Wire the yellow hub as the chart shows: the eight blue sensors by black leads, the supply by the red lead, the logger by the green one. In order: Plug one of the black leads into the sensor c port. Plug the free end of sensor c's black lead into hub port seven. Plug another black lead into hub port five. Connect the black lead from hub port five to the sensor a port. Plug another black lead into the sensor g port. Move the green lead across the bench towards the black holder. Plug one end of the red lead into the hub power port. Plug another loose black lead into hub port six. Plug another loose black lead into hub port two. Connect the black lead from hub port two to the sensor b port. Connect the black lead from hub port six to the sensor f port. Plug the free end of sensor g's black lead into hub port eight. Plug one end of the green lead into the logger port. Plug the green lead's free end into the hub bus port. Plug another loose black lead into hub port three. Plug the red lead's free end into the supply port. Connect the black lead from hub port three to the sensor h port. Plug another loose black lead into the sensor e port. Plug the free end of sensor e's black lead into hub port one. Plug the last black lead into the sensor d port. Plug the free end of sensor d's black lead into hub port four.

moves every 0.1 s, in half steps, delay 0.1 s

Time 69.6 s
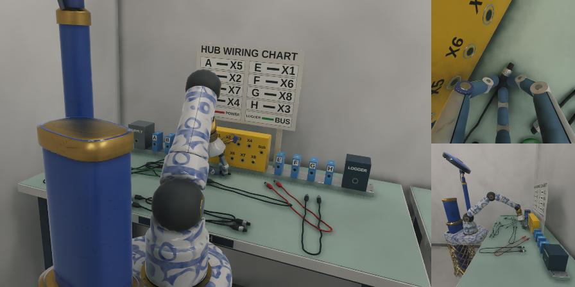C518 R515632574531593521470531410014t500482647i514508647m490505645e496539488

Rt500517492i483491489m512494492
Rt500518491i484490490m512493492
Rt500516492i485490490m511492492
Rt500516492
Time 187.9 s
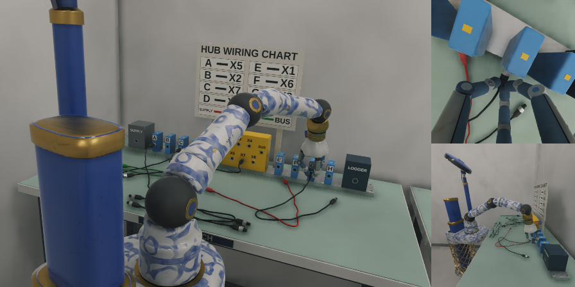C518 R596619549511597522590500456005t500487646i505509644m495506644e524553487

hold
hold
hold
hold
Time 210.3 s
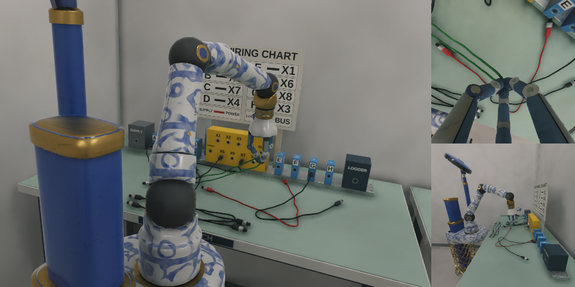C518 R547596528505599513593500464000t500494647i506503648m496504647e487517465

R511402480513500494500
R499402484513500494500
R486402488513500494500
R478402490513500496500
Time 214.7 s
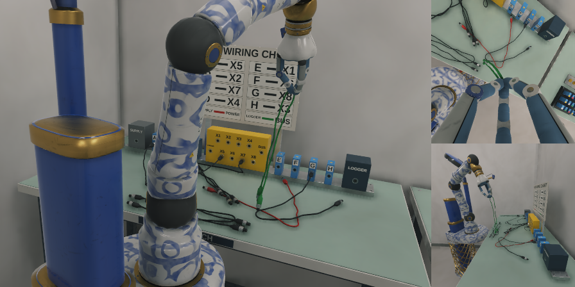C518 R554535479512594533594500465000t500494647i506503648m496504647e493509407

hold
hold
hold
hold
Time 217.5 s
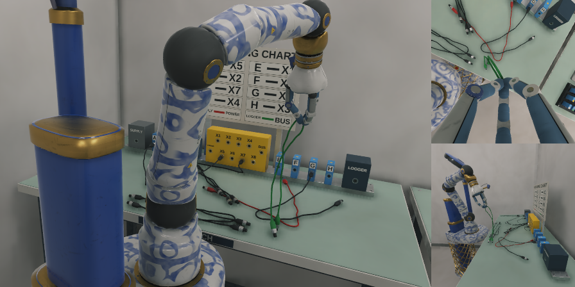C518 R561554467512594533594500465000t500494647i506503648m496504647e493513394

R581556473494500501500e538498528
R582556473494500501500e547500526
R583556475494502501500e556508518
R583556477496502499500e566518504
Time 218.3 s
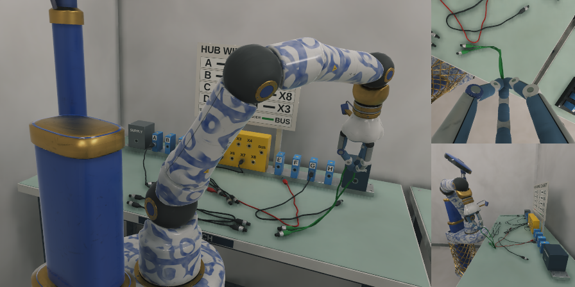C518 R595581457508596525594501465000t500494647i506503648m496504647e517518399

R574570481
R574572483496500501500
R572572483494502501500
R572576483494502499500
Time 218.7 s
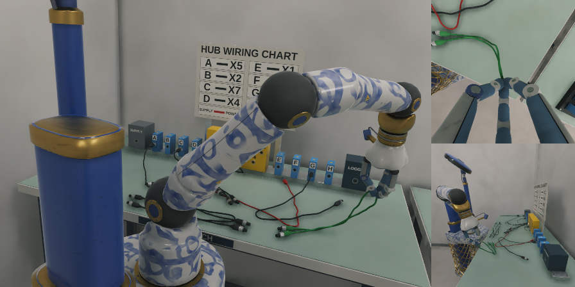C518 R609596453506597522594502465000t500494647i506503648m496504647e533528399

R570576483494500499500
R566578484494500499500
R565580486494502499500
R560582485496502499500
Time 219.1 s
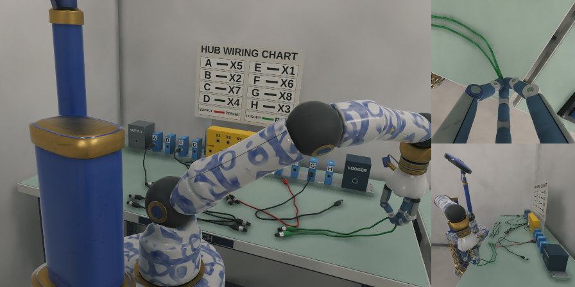C518 R623613450505598517594501465000t500494647i506503648m496504647e546540401

R552572486
R543560490
R531544494
R522530496
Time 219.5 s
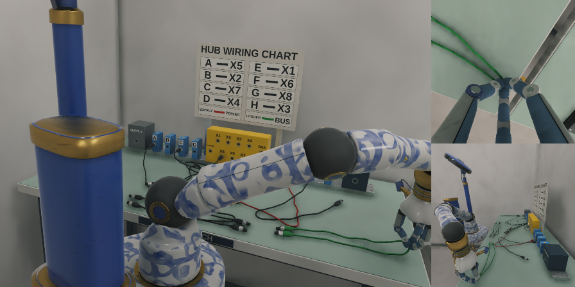C518 R633628448505599516594501465000t500494647i506503648m496504647e555553404

R509514496
hold
R500500500
hold
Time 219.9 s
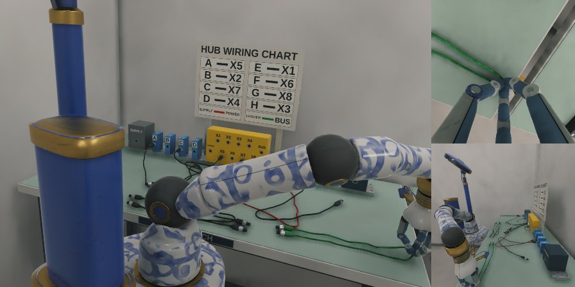C518 R635631447506599516594500465000t500494647i506503648m496504647e557556405

hold
Ri477487483m519487485
Rt500510493i485492489m512492490
Rt500495497i500501496m497500497
Rt500486500i511507499m487506500
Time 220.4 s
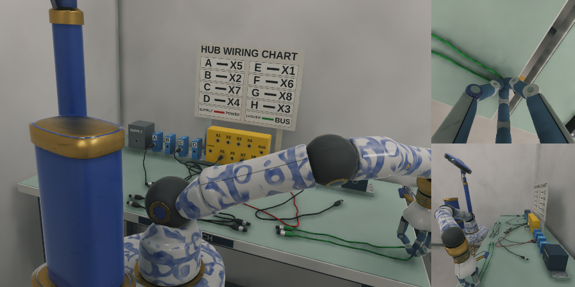C518 R635631447506599516593500465000t500494647i507503647m495504646e557556405

Rt500484500i513509500m486507501
Ri512508501
Rt500495500i506504501
Ri502501500
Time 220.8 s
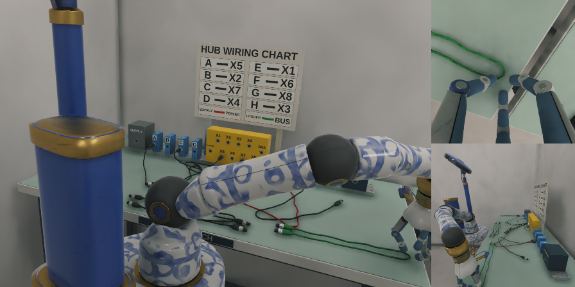C518 R635631447506599516594500465027t500478647i519511646m483510647e557556405

hold
Rt500501500
R500498500
R500494500
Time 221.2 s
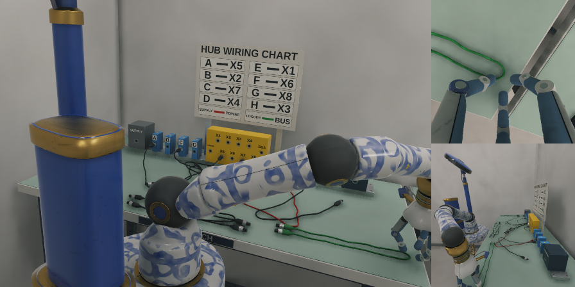C518 R635631447506599516593500465028t500478647i519511647m481511647e557556405

R500488500
R498476500
R498464500
R500450500
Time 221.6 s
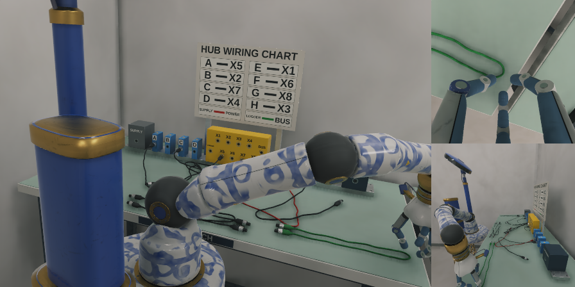C518 R635627447506599516593500465028t500478647i519511647m481511647e557555405

R500444500
R500462500
R500486500
R500498500
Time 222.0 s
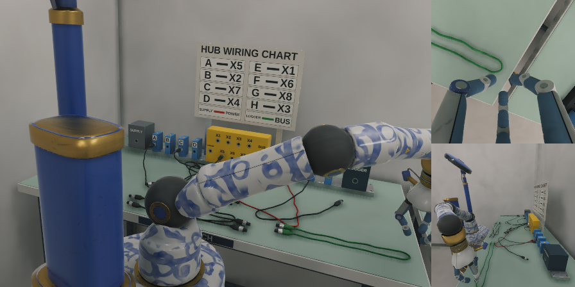C518 R635618447506599516593500464028t500478647i519511647m481511647e555552407

hold
R498498500
R495488505
R488474510498498500500
R479458520
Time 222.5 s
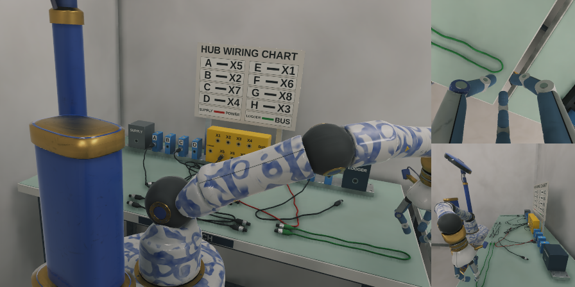C518 R634617448506599516593500465028t500478647i519511647m481511647e555551407

R472444527500498500500
R461424533500496500500
R454412539500494502500
R449406544500494502500
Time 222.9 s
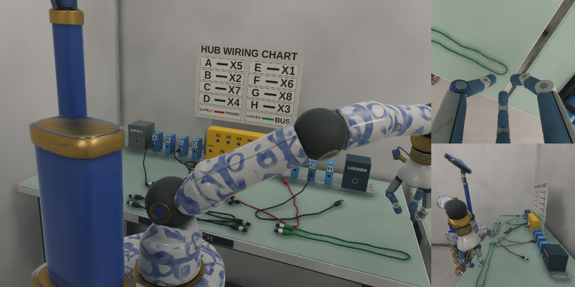C518 R628603454506599515594499467028t500478647i519511647m481511647e551544408

R449408544500496502500
R449408542500496500500
R447408544500494500500
R447410544500494502500
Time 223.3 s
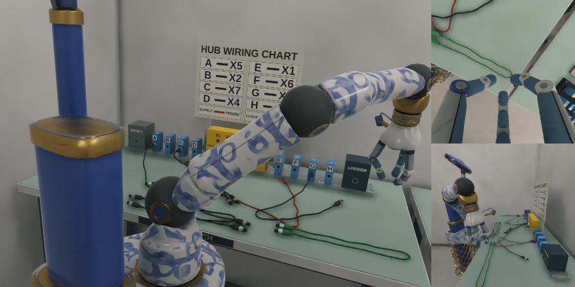C518 R617583463506599515595499470028t500478647i519511647m481511647e545535412

R449414544500496502500
R456424536500496502500
R465442529
R475460521500498502500
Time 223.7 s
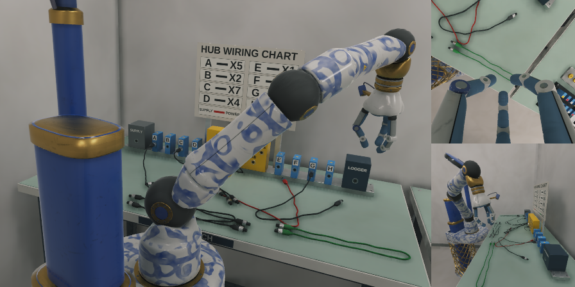C518 R607565472505599516596500473028t500478647i519511647m481511647e539529419

R482474513
R491486506
Re495494507
hold
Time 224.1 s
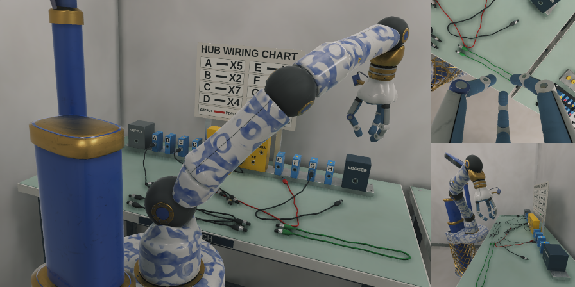C518 R604562474504599516596500474028t500478647i519511647m481511647e538528420

hold
R500500500
R500496498
R497486492502500498500
R494472487503502495500
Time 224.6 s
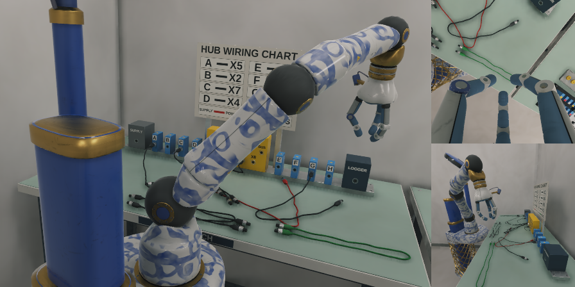C518 R604561473504599516596500474028t500478647i519511647m481511647e538527421

R488458478504504491500
R481446473504504489500
R474434468504506489500e459474473
R466424468506508487500e452472472
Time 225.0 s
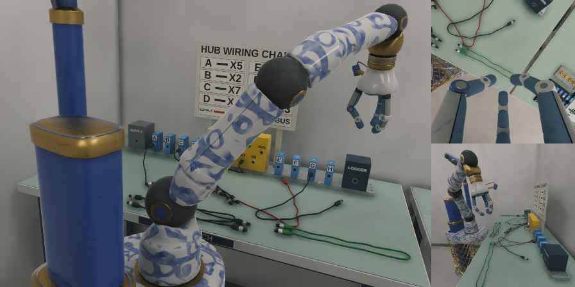C518 R602553469510598519596496471028t500478647i519511647m481511647e532523417

R458420469503508483500e438468475
R448418473501508482500e428464483
R440420480496508480500e421464492
R435428489494508481500e418466505
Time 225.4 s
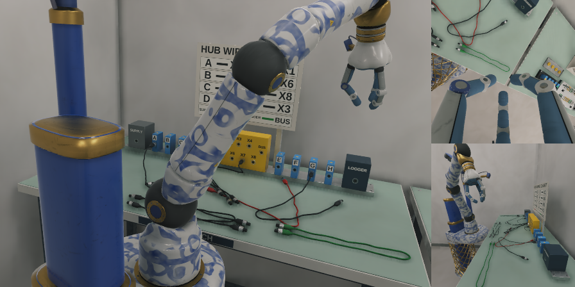C518 R594536463523595521593485466028t500478647i519511647m481511647e519516412

R431440502491508481500e416470519
R432456518487508484500e419472533
R439474531483506487500e427478546
R449492542482502491500e439484556
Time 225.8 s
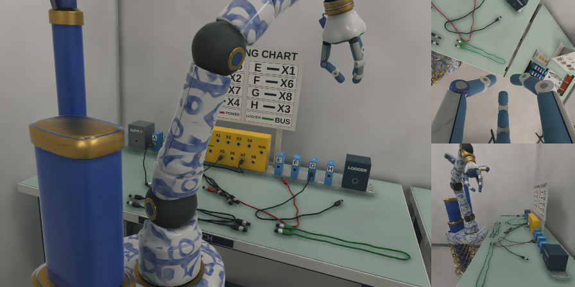C518 R581523462538592513587470462028t500478647i519511647m481511647e501509415

R459506552483498495500e452490560
R470518558486494499500e466496561
R483526562488488502500e480500558
R493536562491486506500e494504558
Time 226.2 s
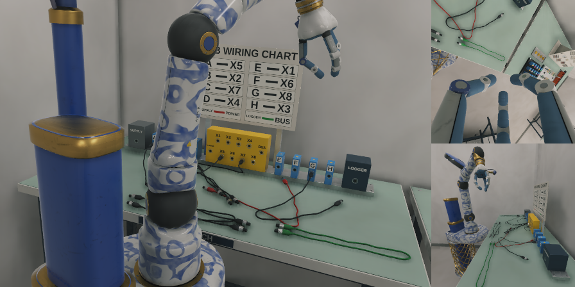C518 R572522472543590503586461466028t500478647i519511647m481511647e491507427

R503546560492484510500e505506552
R512556557494484513500e519508547
R517562552497486515500e526510542
R522568543497486517500e533512535
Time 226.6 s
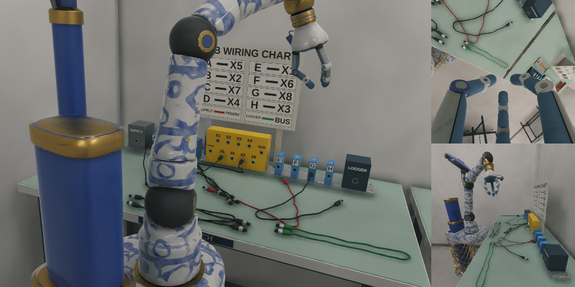C518 R571531485537593501591464479028t500478647i519511647m481511647e491508439

R525570536499488518500e540512527
R528570530504490520500e544514520
R529568523506490521500e545514514
R527562515508492521500e544514508
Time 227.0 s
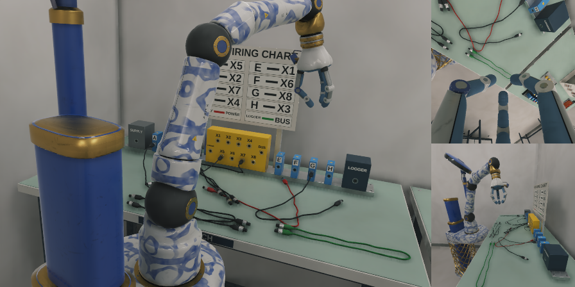C518 R576546494524597503596476487028t500478647i519511647m481511647e500511445

R526556510509494519500e543512502
R523550506509494517500e540512497
R519540505509494515500e535512494
R517532503510496512500e531510492
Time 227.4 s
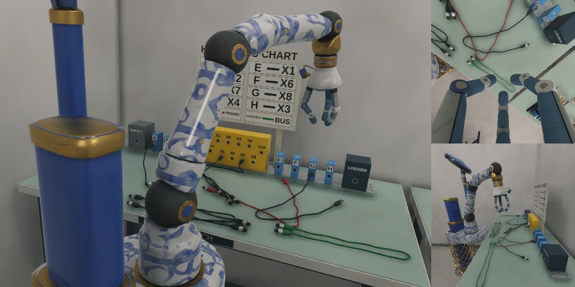C518 R581558497511599509599490491028t500478647i519511647m481511647e509514447

R514526499510498510500e525508493
R510520500508498509500e519506493
R506514501505498505500e515504495
R504506499
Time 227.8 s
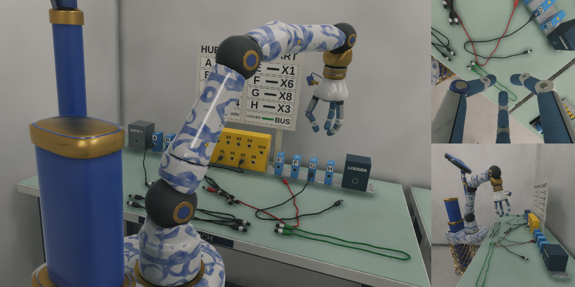C518 R583564497502599515600499493028t500478647i519511647m481511647e515516445

R502502500
hold
R500500500
hold
hold
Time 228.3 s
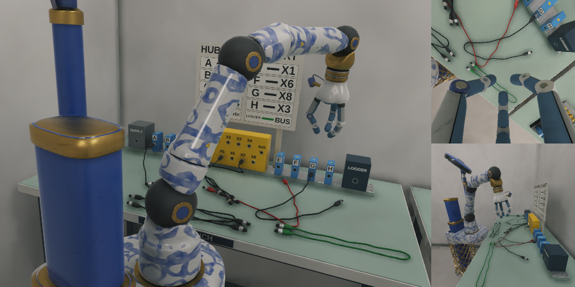C518 R584565497501599516600500494028t500478647i519511647m481511647e515516445

R500502502
R498510511
R496520523498498500500
R493534538498496500500
R490548555498496500500
